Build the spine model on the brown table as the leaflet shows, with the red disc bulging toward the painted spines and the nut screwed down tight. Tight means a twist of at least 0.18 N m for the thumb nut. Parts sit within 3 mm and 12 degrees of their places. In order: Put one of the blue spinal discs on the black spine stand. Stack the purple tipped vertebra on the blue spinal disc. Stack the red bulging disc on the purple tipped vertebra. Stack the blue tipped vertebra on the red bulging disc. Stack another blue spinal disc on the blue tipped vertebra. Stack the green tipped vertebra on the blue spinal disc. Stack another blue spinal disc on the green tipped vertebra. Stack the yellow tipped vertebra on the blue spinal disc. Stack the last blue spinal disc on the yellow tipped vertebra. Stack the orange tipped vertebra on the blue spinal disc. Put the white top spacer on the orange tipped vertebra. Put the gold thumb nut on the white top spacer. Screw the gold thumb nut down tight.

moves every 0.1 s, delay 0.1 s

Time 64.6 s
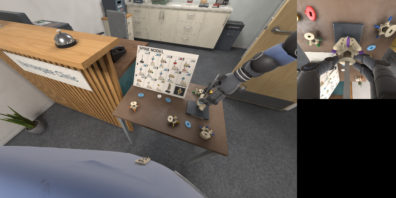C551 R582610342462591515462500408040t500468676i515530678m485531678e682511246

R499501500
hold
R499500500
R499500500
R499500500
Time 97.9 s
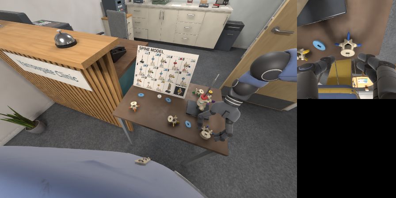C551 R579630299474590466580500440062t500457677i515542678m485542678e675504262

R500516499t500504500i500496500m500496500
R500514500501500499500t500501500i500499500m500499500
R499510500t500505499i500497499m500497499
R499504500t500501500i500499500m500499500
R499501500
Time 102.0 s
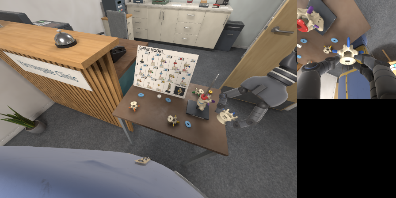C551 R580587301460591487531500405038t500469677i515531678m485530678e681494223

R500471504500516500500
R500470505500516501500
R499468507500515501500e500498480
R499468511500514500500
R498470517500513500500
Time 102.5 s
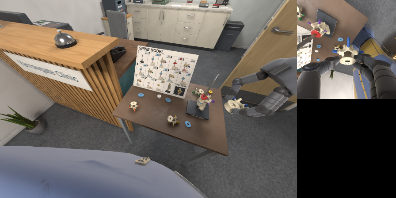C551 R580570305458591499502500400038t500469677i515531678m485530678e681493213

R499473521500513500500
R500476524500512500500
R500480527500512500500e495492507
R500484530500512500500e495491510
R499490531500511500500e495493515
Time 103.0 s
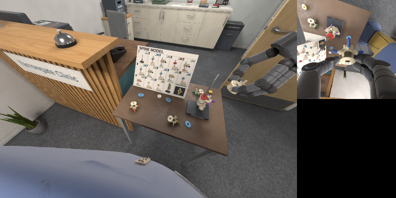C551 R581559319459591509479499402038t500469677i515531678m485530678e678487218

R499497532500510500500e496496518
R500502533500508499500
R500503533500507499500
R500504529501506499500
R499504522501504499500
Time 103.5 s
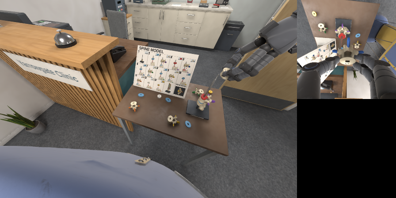C551 R582560337461591513464498407038t500469677i515531678m485530678e675484230

R499503515
R498502510500502500500
R499501506e499499502
R499500502e500499499
R498498500501500499500
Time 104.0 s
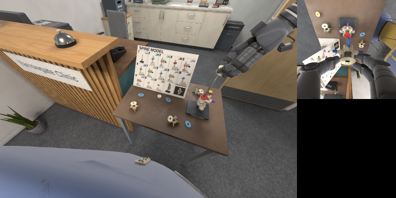C551 R582561343461591514462498408038t500469677i515531678m485530678e673483235

hold
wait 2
R499499499
R498500499499500499500
R498501499
R498501500
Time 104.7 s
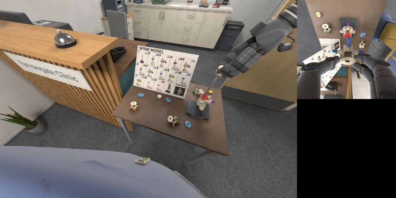C551 R582562343463592514462498408038t500469677i515531678m485530678e673483235

R498501499
R499501499
R499501500
R498501500
R497502500
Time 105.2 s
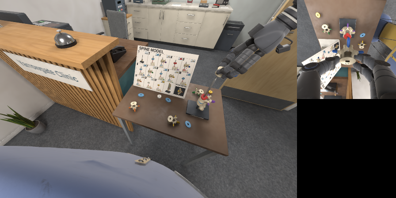C551 R582563343463592514462498408038t500469677i515531678m485530678e673483236

R498502500
R499502499
R499502499
R498503499
R498504499
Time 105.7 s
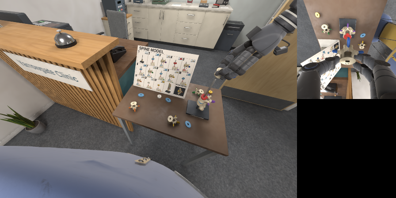C551 R582565343463592514462498408038t500469677i515531678m485530678e673484236

R499504499
R499504499
R499504499
R499504500
R498503500
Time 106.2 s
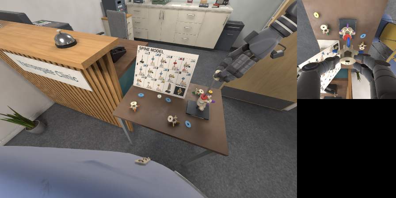C551 R582568342463592514462498408038t500469677i515531678m485530678e674486237

R498503499
R498503499
R498503500
R498503500
R498504500
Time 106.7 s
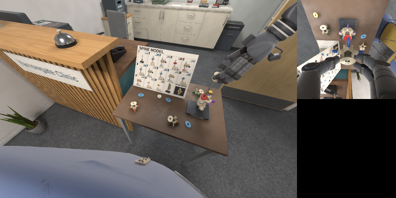C551 R582571343463592514462498408038t500469677i515531678m485530678e675487238

R499504500
R498503499
R498503499
R499503500
R499504500e501502499
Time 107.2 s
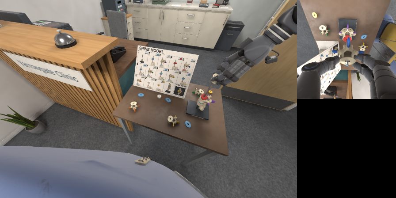C551 R582573343463592514462498408038t500470677i515531678m485530678e675488238

R498504500
R498504499
R498504499
R498505500
R498504501
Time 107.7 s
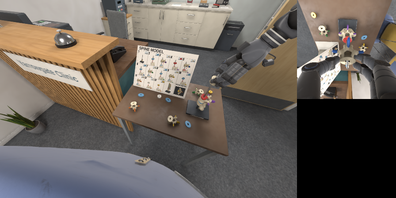C551 R582576343463592514462498408038t500470677i515531678m485530678e675489239

R498504500
R498504500
R498505499
R498505499i500489497m500490498
R498505499
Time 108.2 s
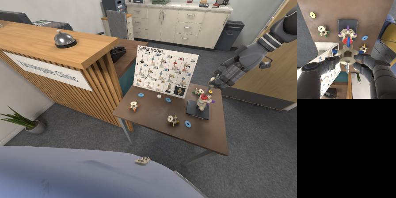C551 R582579343463592514462498408038t500470677i515531678m485530678e676490240

R499504500
R499504500
R499505500
R499505499
R499505499
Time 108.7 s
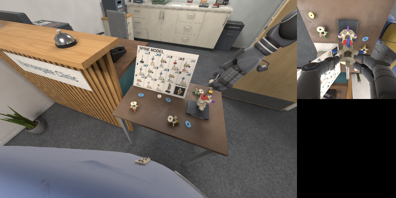C551 R582583343463592514462498408038t500469677i515531678m485530678e677492240

R498505500
R498504499e501502500
R498504499e501501499
R498504500
R498505500
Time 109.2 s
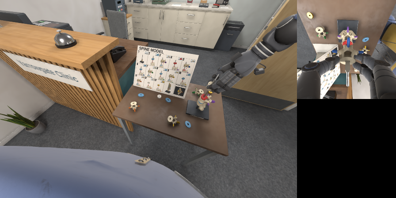C551 R582586343463592514462498408038t500469677i515531678m485530678e677493241

R498505500
R498505500
R498504500
R498504499
R499505499
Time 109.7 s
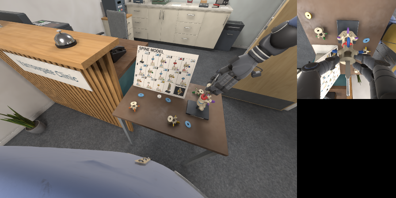C551 R582589343463592514462498408038t500469677i515531678m485530678e677495242

R499505500
R499504500
R499504499
R499504499
R499504500
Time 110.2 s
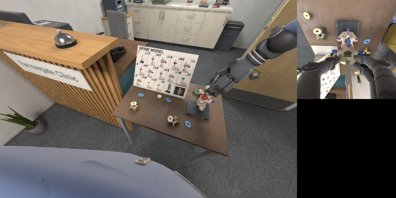C551 R582592342463592514462498408038t500469677i515531678m485530678e678496243

R499504500
R499504500
R499504500
R499504500
R498505500
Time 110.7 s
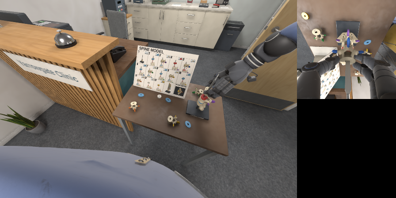C551 R582595343463592514462498408038t500469677i515531678m485530678e678498243

R498505499e500502500
R498504499
R498504499
R499505499
R499505500
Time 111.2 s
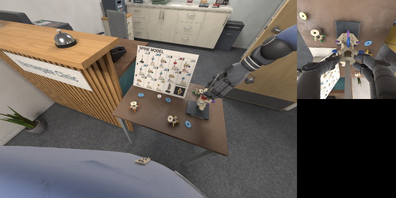C551 R582598342463592514462498408038t500469677i515531678m485530678e679499244

R498504500
R498504499
R499503499
R499502500
R498501500
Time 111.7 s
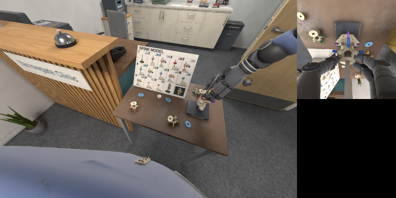C551 R582601343463592514462498408038t500469677i515531678m485530678e679500245

R498501499
hold
R498501500
R499501500
R499499499
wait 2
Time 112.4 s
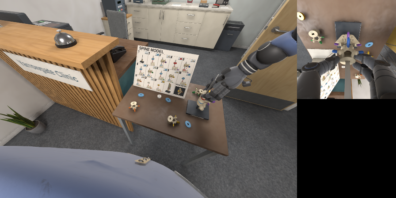C551 R582601342463592514462498408038t500469677i515531678m485530678e679500245

hold
R498499500
hold
Rt500509498i500492498m500492498
Rt500503499i500497499m500497499
Rt500499500i500501500m500501500
Rt500498500i500502500m500502500
Rt500497500i500503500m500503500
Rt500496500i500504500m500504500
Rt500489500i500511500m500511500
Rt500487500i500512500m500513500
Ri500509500m500510500
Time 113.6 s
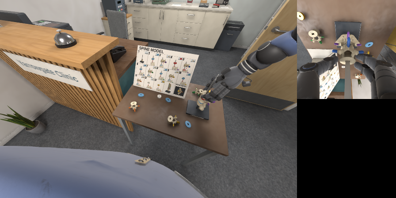C551 R581602343463592514462498408056t500460677i515539678m485538678e679500245

Rt500495500
hold
hold
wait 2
R499494499t500498500i500503500m500503500
R499487499t500496500i500504500m500504500
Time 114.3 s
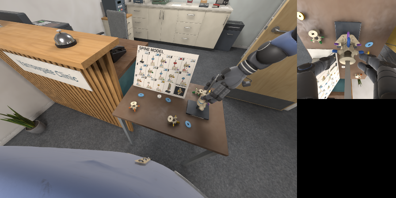C551 R582601342463592514462498408071t500453677i515546678m485546678e679500245

R499480499t500493500i500507500m500507500
R499476500t500496500i500503500m500503500
R499478500t500494500i500506500m500506500
R498484500
R499492500
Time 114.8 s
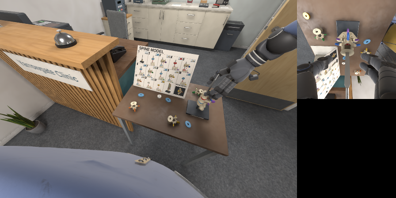C551 R582591342463592514462499408086t500445677i515554678m485554678e678496242

R499497500
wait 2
Rt500499500i500501500m500501500
Rt500494501i500506501m500506501
Rt500483503i500517502m500517502
Rt500472501i500526501m500525501
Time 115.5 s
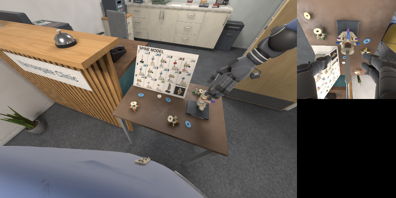C551 R582590343463592514462498408103t500436678i515562680m485562680e678496242

Rt500472498i500524499m500524499
Rt500483497i500517498m500517498
Rt500493498i500511498m500511498
Rt500497499i500506499
hold
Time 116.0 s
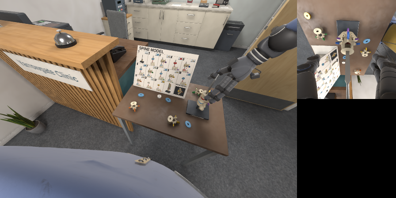C551 R582590343463592514462498408152t500409677i515590678m485590678e678496242

R498498499t500505500i500495500m500496500
R498493499t500513500i500488500m500488500e498495497
R498487499500500499500t500512500i500488500m500488500
R498480499500500498500t500510500i500489500m500489500
R497474499499500497500t500507500i500489500m500489500
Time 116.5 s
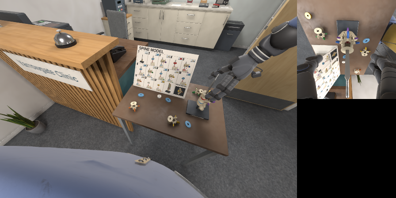C551 R582587342463592514462499408135t500421677i515578678m485578678e677493241

R497467499499499495500t500506500i500489500m500489500
R496463499499499494500t500505500i500489500m500489500e485472501
R490462499498498494500t500506500i500489500m500489500e480468506
R482463499497497493500t500507500i500489500m500489500e476467512
R474468501497497493500t500508500i500489500m500489500e471467519
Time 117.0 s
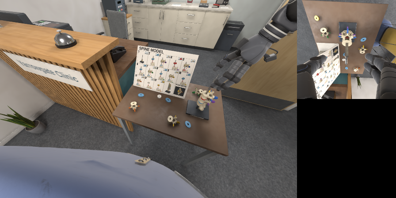C551 R578567342473596511464500407105t500432677i515560678m485560678e667477244

R468473502497498493500t500509500i500489500m500489500
R464480503497498494500t500509500i500488497m500489497
R462488504498497494500t500509500i500488492m500488492
R461498506498496495500t500509499i500488486m500488486e469482531
R461504507499497496500t500509499i500488485m500488485e471487531
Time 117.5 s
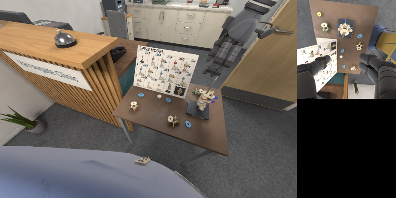C551 R562558344483598506468500405076t500444677i515542673m485542673e649462259

R462509508499497497500t500511494i500489490m500489490e474492532
R463512508499497497500t500512488i500497495m500497495
R463513509500498498500t500513484i500497499m500498499
R463513510500498498500t500512488i500498500m500497500
R463514511500497498500t500509494m500497500e471500532
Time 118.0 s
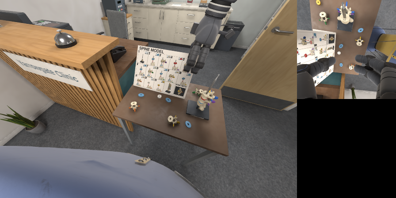C551 R540565349490599503473500404043t500465661i515530660m485531660e633459278

R463516511500497498500t500501503i500498499m500498499e470501531
R465517511500498498500t500502502i500493497m500493497e473504531
R467518511500498499500t500499499i500499500m500499500e474507530
R468519511500498499500t500501497i500501501m500501501e474508529
R469520511500498499500t500502498e473509529
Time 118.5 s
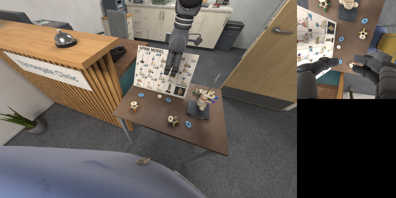C551 R524574355493600501478499403035t500468660i515526659m485526659e616460295

R468521511500498499500t500502499e472509528
R468522511500498499500
R470523511501498498500
R472523512501498498500
R472525512500497499500
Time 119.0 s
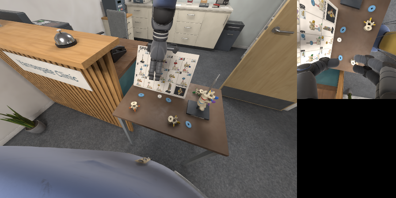C551 R506588362497600500482499402036t500470659i515528660m485528660e599465310

R473526512
R474528512501498499500e472516522
R475529512501498498500e470515521
R476530512501498499500e472518521
R478531511500498499500
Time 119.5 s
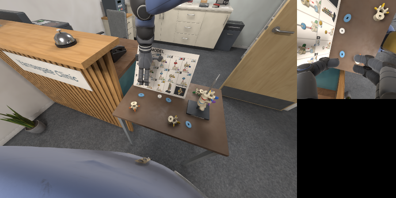C551 R493604369499600499486499401036t500470659i515528660m485528660e583474322

R482532510501498499500
R486534508
R491535505501499500500
R495535504
R498532503
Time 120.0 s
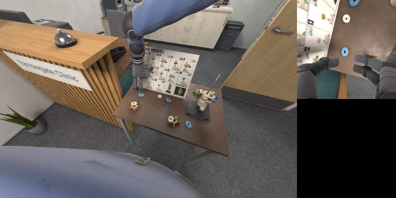C551 R487623374500600499488499401036t500470659i515528660m485528660e574486332

R499526502e496517509
R500518501
R500512500
R500506500
hold
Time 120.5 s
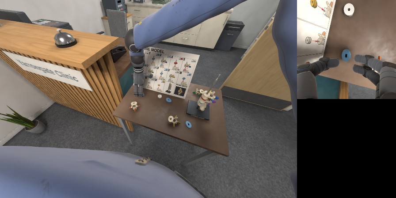C551 R486633375500600500488500401036t500470659i515528660m485528660e573492335

hold
hold
R500503499
R500508499
R501514500
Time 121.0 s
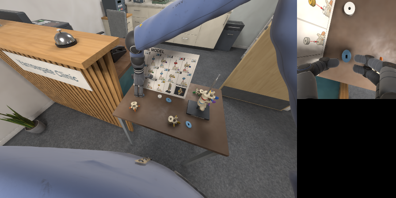C551 R487635375500600500488500401036t500470659i515528660m485528660e573494335

R502517500
R502515500
R501510500
R500505499
hold
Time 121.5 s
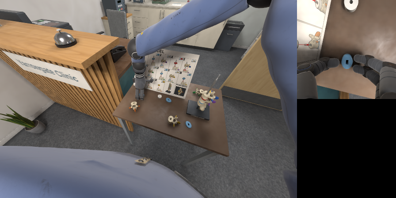C551 R487642375500600500488500401036t500470659i515528660m485528660e573499337

hold
hold
hold
hold
R500500499
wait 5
R500500500
hold
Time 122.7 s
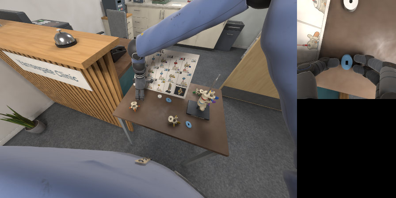C551 R488642375500600500488500401036t500470659i515528660m485528660e573499338

R500500499
R499500499
R499500499
hold
R500500499
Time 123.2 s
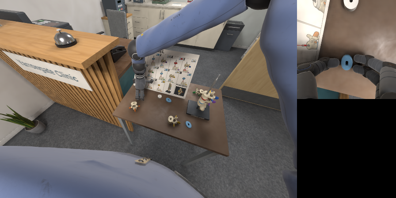C551 R488643375500600500488500401035t500470659i515528660m485528660e573499338

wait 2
Rt500504500i500496500m500496500
Rt500505500i500495500m500495500
R499500500
Rt500503500i500495500m500495500
Rt500498500i500495500m500500501
